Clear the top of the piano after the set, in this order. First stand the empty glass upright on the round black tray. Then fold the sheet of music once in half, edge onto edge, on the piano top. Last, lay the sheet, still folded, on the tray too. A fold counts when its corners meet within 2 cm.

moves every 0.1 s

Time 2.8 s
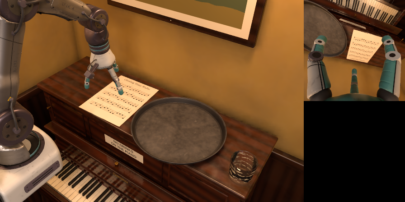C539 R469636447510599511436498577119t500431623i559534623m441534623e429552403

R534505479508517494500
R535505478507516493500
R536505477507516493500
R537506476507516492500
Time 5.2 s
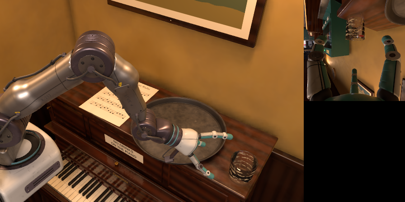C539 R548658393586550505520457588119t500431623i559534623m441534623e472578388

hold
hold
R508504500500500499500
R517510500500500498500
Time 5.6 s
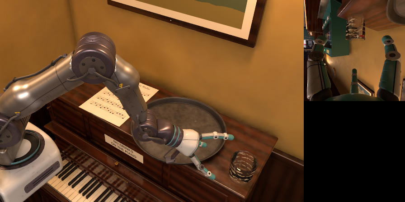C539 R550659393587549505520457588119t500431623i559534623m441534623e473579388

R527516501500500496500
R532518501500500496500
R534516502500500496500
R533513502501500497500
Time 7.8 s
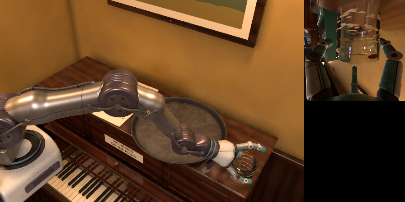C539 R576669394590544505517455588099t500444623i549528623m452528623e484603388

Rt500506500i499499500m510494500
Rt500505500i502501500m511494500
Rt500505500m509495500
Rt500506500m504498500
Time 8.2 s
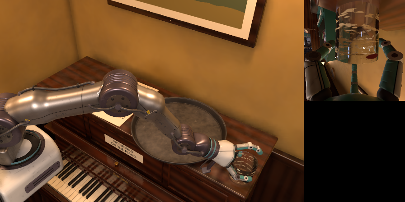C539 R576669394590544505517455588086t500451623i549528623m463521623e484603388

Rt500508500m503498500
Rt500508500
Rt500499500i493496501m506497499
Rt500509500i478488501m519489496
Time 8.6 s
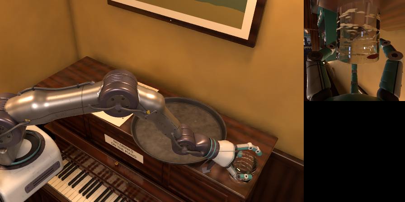C539 R576669394590544505517455588078t500455623i548527623m467519623e484603388

Rt500522496i462478494m532482487
Rt500533491i456475487m535480480
Rt500533490i459476487m523487486
Rt500534490i459475485m509495496
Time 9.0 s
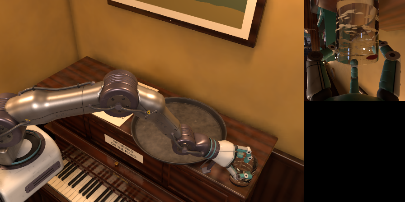C539 R576669394590544505517455588050t500458623i544525624m502499606e484603388

Rt500527494i466479491m494504509
Rt500518497i474484495m485509512
Rt500513499i481487498m483510511
Rt500510499i486490499m486508506
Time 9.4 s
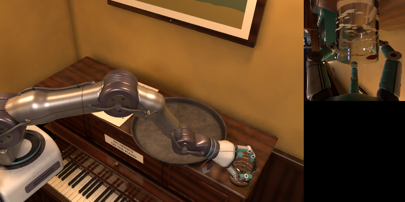C539 R576669394590544505517455588059t500457623i545526623m488507619e484603388

Rt500512498i485489499m493504502
R498498500t500519497i477484497m505497497
Rt500516498i479485498m505497498
Rt500513499i482486499m501499500
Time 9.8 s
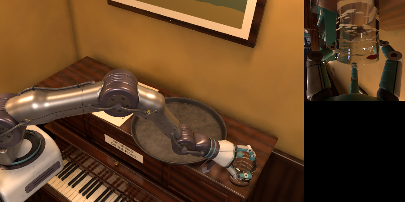C539 R576669394590544505517455588058t500458623i545526623m488507618e484603388

Rt500510499i486488499m495503502
Rt500508500i489490500m491505503
Rt500506500i492491500m491505503
R498497500i491491500
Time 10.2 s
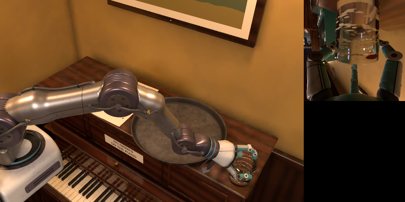C539 R576669394590544505517455588066t500456623i545526623m480512621e484603388

R497489500t500512499i487488500m501499499
R496480500t500518497i480484498m509495496
R495472501t500521496i476482497m513493494
R494468504500499500500t500518497i477482497m509495496
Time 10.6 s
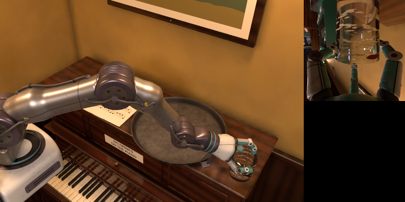C539 R575661394590544505517455588058t500458623i545526623m488507617e482597388

R490473517500497500500t500514498i481484498m501500500
R487482531500494500500t500510499i486486499m493504503
R485491542500492500500t499507499i490488500m490506504
R484497546500492500500t500505500i492490501m490506504
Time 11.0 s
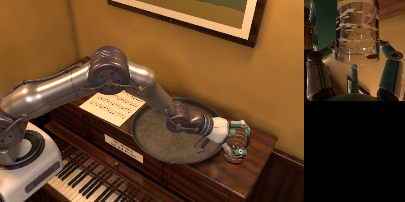C539 R570655407589544513510455589064t500457623i545526623m483510620e479589392

R484499547500491500500i493491501
R484499547500491500500t500510499i488489500m499500500
R483500547500491500500t500516498i483485499m507496497
R483499547500491500500t500520497i476481497m513492494
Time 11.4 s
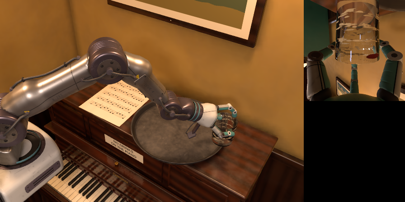C539 R564655426587544523498455589063t500458623i545526623m483510620e476588400

R483499547500491500500i477481497m510494495
R483499547500491500500t500514498i480483498m503498499
R483500547500491500500t499510498i485486499m494503503
R484499547500491500500t499507499i489488500m490505504
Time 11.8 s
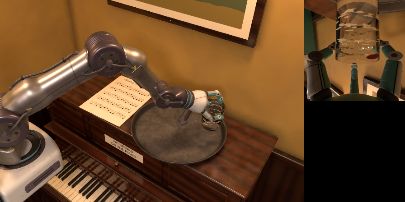C539 R558655445583544534487455589060t500457623i545526623m486508619e474588408

R484501545500491500500t499506500i492490501m490506504
R485504542500492500500t500506500i493491501
R489511530501494500500t500510499i489489500m499500500
R493518517t500515498i483485499m507496497
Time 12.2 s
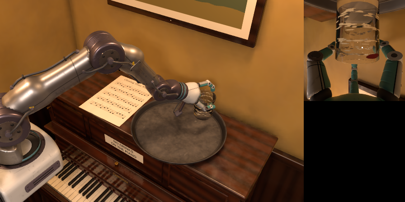C539 R553659459580544542479455587066t500457623i545526623m480512621e472591415

R496521506t500520496i476481497m513493494
R498518501500499500500t500519497i477481497m510494496
R499510499t500514498i480483498m503499499
R499503499t499510499i485485499m494503503
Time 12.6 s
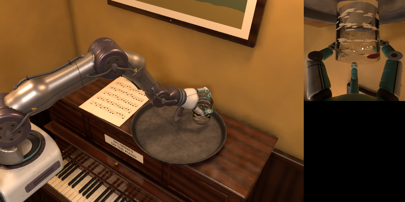C539 R553665460579544543478455587058t500458623i545526623m489506617e474596417

Rt499507500i489488500m490506504
Rt500505500i492490500m490506504
Rt500505500i493491501m492504503
Rt500510499i489489500m499500500
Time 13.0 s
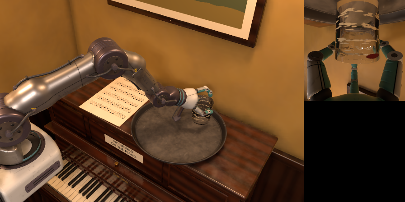C539 R553665461579544543478455587067t500457623i545526623m478512622e474597417

Rt500515498i483485499m507496497
R500499498t500519496i477482497m513493494
Rt500518497i478482498m510494496
Rt500514498i481483498m502499499
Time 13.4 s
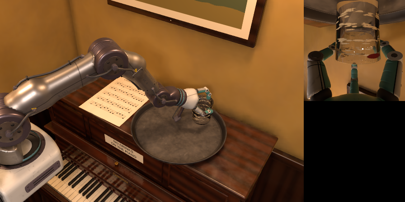C539 R553665460579544543478455587057t500459623i545526623m489506617e474597417

Rt500509499i486486499m494503503
Rt499506500i490488500m490506504
Rt500505500i492491501m490506504
R499501498t500504500i494493501m492505503
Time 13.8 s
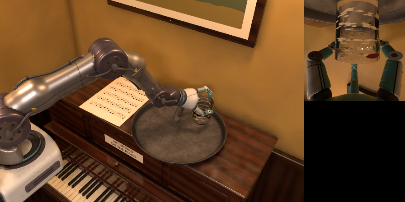C539 R553665460579544543478455587066t500457623i545526623m480512621e474597417

R499503498t500509499i490490500m499500500
R499504499t500514498i483486499m507496497
R500504499t500520496i475481497m515492493
R500505499500500500500t500519497i477482497m511494495
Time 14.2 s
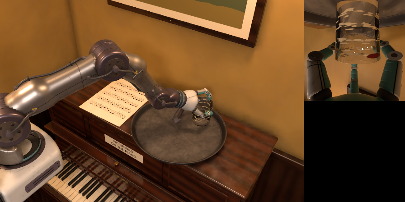C539 R553667460579544543478455587059t500459623i545526623m487507618e474598417

R499505499t500514498i480484498m503498499
R499505499t500508500i487487500m493504504
R499499499t500505500i492490500m488507505
Rt500505500i493492501
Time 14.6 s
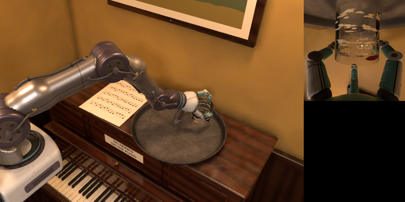C539 R553668460579544543478455587064t500457623i545526623m482511621e475599417

Ri493492501
Ri493492501
Ri493492500
Ri493492500
Rt500505499i494493500
Rt500502500i498497500
Rt500499500i501500500
Rt500498500i503502500m497501500
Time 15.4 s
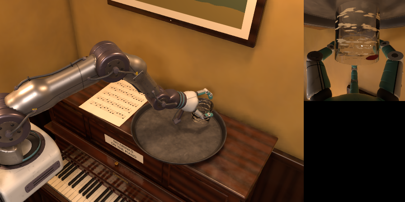C539 R553668460579544543478455587069t500455623i546527623m478513622e475599417

Rt500496500i504502500m495503500
Rt500486500i512507500m479512501
Rt500479500i513507500m468518502
Rt500487500i509505500
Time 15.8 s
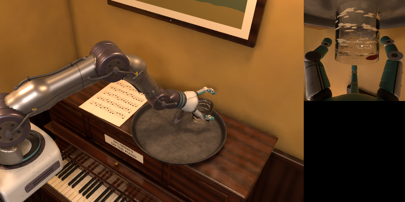C539 R553668460579544543478455587109t500437624i559534623m454527625e475599417

Rt500493499i502501500
Ri497498501
Rm498501499
Ri498499500
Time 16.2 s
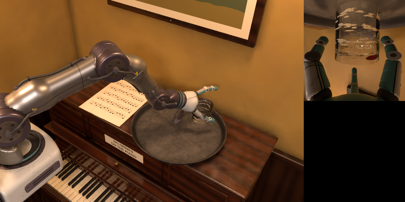C539 R553668460579544543478455587117t500434623i557533623m444532623e475599417

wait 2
R499498499
R499492499m499500500e500492500
R499483499e500484500
R500477498e500478500
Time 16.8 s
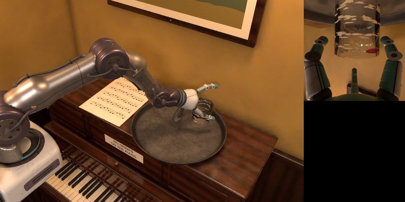C539 R553665460579544543478455587118t500434623i557533623m443533623e475596417

R500477498e500478500
R500481499e500481500
R499489499
hold
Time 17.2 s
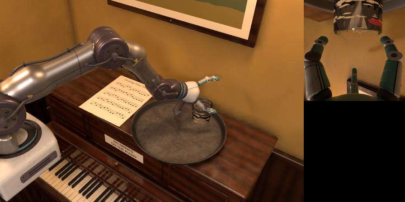C539 R553658460579544543478455587118t500434623i557533623m443533623e475589417

hold
hold
hold
R492494495499500502500t500510501i492495500m508495500
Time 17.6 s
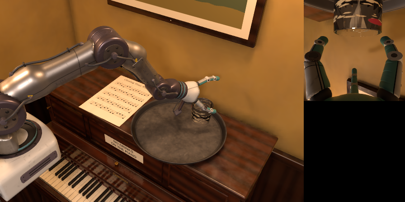C539 R553658460579544543478455587117t500434623i556533623m443533623e475589417

R484487491498500504500t500513501i489494500m510494500
R473480487497500508500t500511500i490494500m510494500
R464478485497500511500t500507500i490494500m509495500
R456483491499501515500t500504500i490494500m510494500
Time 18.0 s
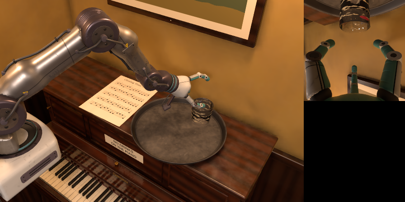C539 R541650455574554540484456588088t500448623i543525623m456525623e469576415

R452492500501502518500t500504500i490494500m510494500
R452501509503503520500t500505500i490494500m510494500
R453507514504504520500t500507500i490494500m510494500
R454510517503505520500t500509500i490494500m510494500
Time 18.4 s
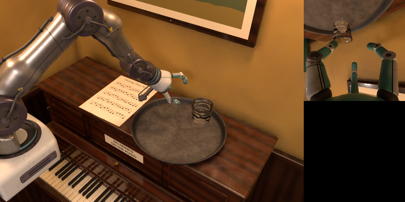C539 R522651459559570540500450587065t500455623i531518623m468518623e461565416

R453511517502505521500t500509500i496497500m506497500
R452512516501506521500t500508500i495497500m505497500
R451512516500506520500t500512500m504498500
R451513516498506520500t500504499i493496498m507496498
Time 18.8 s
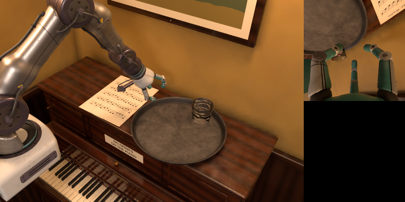C539 R503657465541583536521452586048t500467624i525515623m474515623e455563420

R450515515496507520500t500514496i480489492m520488492
R450516515494507519500t500505499i495497499m505497499
R450517514492507519500t500513497i489494496m511494496
R451519513490507518500t500497502i511506504m489506504
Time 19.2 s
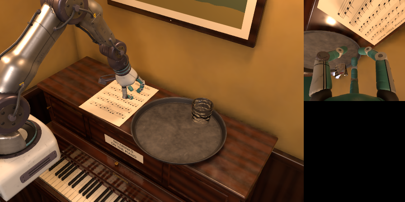C539 R484663470521594525540468586022t500478621i513508620m487508620e450563427

R450520512489508516500m490506503
R450520511488508515500
R451520510487507513500
R458523509487505510500
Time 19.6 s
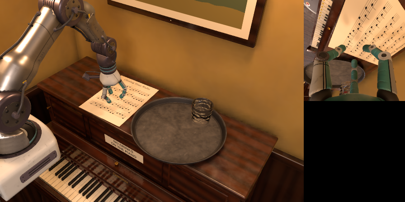C539 R464672474504600507553492585043t500472623i524514623m476514623e444569436

R468526506490504507500
R483525503494502503500
R495520500498501501500
R500512498
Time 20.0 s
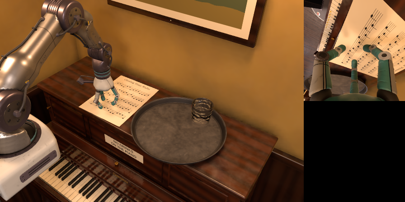C539 R458681476500600499555501583043t500472623i525514623m476514623e442578443

hold
R500500498
hold
hold
hold
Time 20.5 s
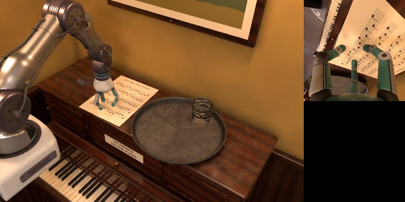C539 R457682476500600500555500583043t500472623i525514623m476514623e443579444

hold
R502499498
hold
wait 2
R500500499
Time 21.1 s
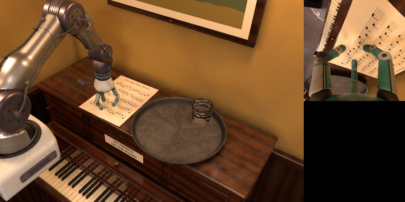C539 R458682476500600500555500583043t500472623i525514623m476514623e443579443

R500502499
R500504498
R500505498
R500506498
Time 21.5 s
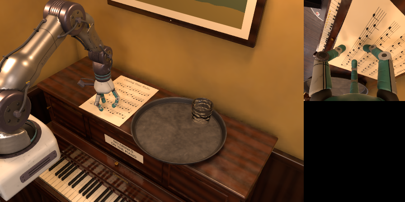C539 R458684476500600500555500583043t500472623i525514623m476514623e443580444

R500506498
R500506498
R500505498
R501505499
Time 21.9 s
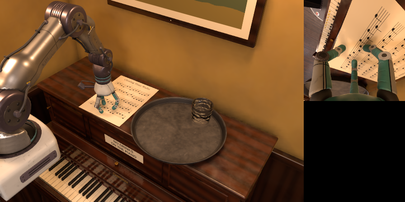C539 R458686475500600500555500583043t500472623i525514623m476514623e443582445

R501505499
R500505498
R500505498
R500499498
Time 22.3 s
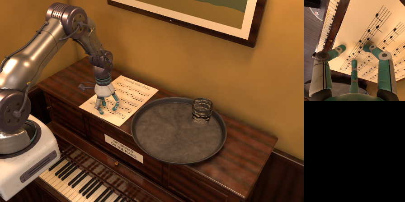C539 R458688476500600500555500583044t500472623i525514623m475514623e444583445

hold
hold
hold
hold
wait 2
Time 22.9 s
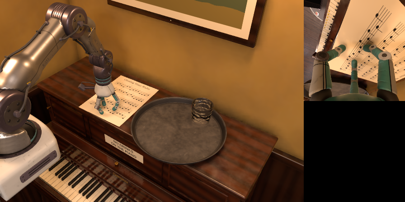C539 R458688475500600500555500583044t500472623i525514623m475514623e444583445

R498500495501498500500
R495500491501497500500
R493501487500496500500
R492501486500495500500
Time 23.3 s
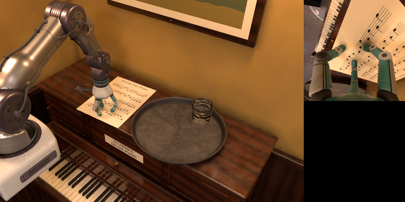C539 R456688472500600500552499586044t500472623i525514623m475514623e443581445

R492500485500494500500
R492500485500494500500
R492501486500495500500i499500500
R493501488500496500500
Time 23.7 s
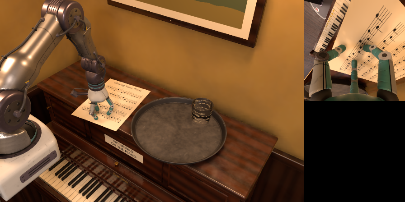C539 R452688467501600501545499589044t500472623i525514623m475514623e442579444

R496500491499497501500
hold
hold
R500501499500500500500
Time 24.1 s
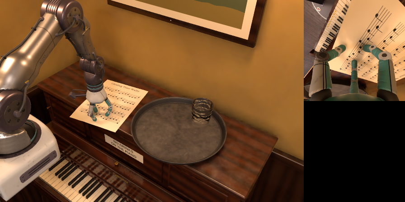C539 R452688466500600500543500590044t500472623i525514623m475514623e442578443

hold
hold
Rm501499500
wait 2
R499492496502500499500
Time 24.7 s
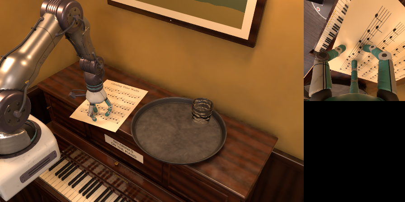C539 R452688466500600501543499590044t500472623i524514623m475514623e442578444

R498486492504500498500
R495488485510500495500
R492495479515501493500
R490498476518501491500
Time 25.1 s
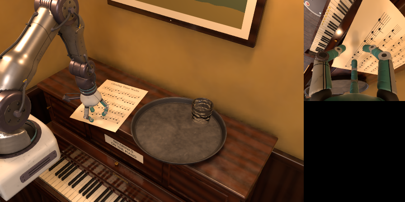C539 R449684461508598516543482589043t500471623i524514623m476514623e440572440

R491500478518500491500
R494504485519500491500m499500500
R498509493519500491500
R502510501519500491500
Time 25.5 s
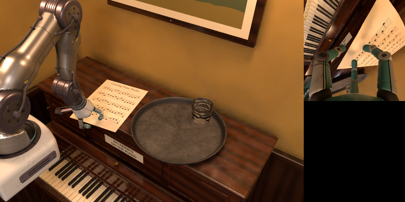C539 R447686456520589540539455580043t500471623i524514623m475514623e442577443

R504509506519500491500
R505506508519500491500
R505504508519500491500
R504503504519500491500
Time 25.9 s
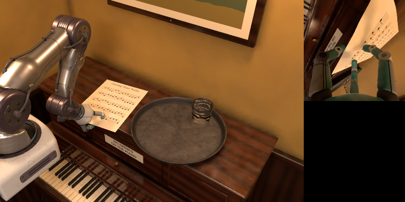C539 R449688460530574561532432566043t500471623i524514623m475514623e444593449

R502503500519500491500
R499502494518500491500
R498501492514500493500
R498500494508500496500
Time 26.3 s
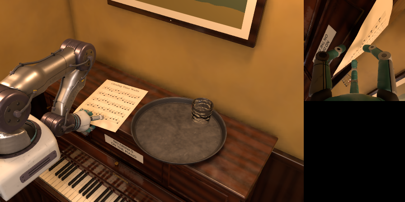C539 R448689458536556574525417551043t500471623i524514623m475514623e446613451

hold
hold
R501500499
hold
Ri491495502m509495502
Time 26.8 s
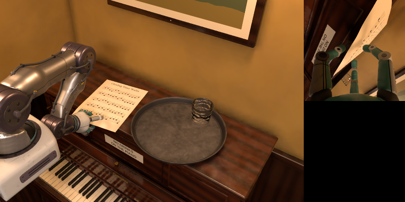C539 R448689458537555575524416549043t500471623i524514623m475514623e445616451

Ri492495502m508495502
Ri491495501m509495501
Ri488493499m512493499
Ri490494498m510494498
